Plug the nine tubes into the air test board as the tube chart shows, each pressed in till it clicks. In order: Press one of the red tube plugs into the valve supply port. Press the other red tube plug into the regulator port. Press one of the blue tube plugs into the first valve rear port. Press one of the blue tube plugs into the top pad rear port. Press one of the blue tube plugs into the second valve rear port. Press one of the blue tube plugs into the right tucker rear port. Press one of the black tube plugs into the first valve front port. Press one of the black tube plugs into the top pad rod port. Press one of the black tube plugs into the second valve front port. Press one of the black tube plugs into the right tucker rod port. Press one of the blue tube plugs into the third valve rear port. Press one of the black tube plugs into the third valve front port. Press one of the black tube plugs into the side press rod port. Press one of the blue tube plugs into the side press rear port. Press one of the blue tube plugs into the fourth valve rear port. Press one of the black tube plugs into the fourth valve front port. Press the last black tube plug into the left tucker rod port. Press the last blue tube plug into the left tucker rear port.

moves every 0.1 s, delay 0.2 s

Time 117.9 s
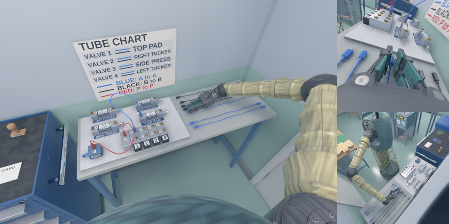C547 R533679427414540468462493592014e631587358 E482547

R490479480526481497500
R491481480526480497500
R491480481526480497500
R491480481526480497500
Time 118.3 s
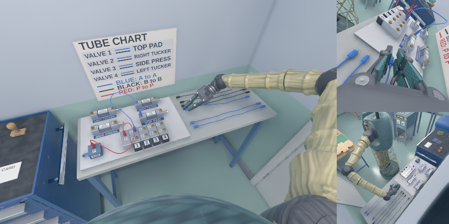C547 R529668419426557464438464570014e636577355 E482547

R490481480526480496500
R487482479526481495500e509483491
R483484478525482494500
R476488476524484492500
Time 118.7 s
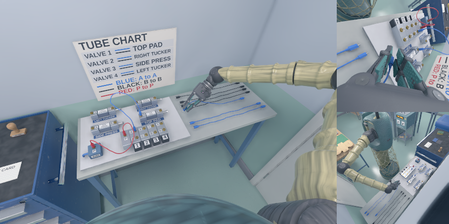C547 R525661410440574470420448530014e640569351 E482547

R468493474524487489500
R460496473522490487500e476469516
R457499472520492486500e462465524
R457503473519495485500e450462529
